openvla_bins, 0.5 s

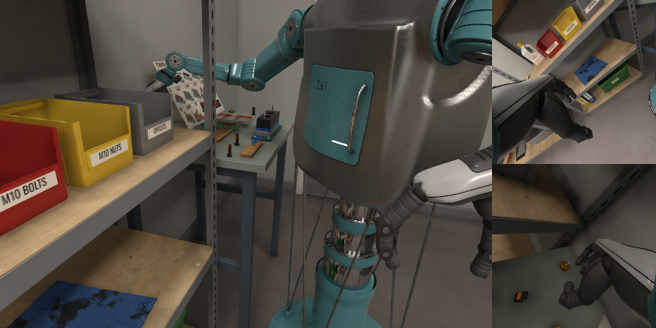R -350 -170 1128, -2 93 38, -98 6 -21, 25, tips 16 19 107, 17 75 107, 6 43 74. L 199 99 325, -3 93 38, 97 11 -20, 70, tips 15 -4 124, 21 -89 125, 4 -89 125. Base. Camera 1210, 3 -93 -37

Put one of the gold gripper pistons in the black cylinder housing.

111 132 126 128 128 128 68 128 128 128 128 128 128 128 128 128 128 128 128 128 128 128 187 128 128 128 128 128 128 128 128 128 128 128 128
